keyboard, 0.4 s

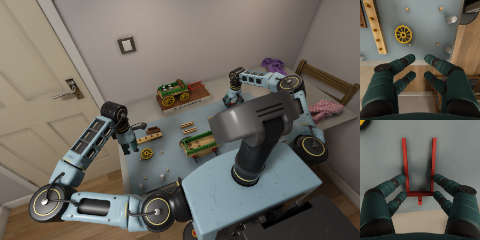R 262 793 825, 0 100 0, -98 0 -19, 47, tips 19 -32 131, 19 31 131, -19 34 131, -19 -34 131. L -264 644 439, 0 100 0, 31 0 -95, 15, tips 19 15 131, 19 -16 131, -19 -16 131, -19 16 131. Base. Camera 1629, -6 74 67, 100 8 0

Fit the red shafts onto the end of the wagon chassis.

R> a23 s37 z3 index 0 2 0 middle 0 1 0 ring 0 -1 0
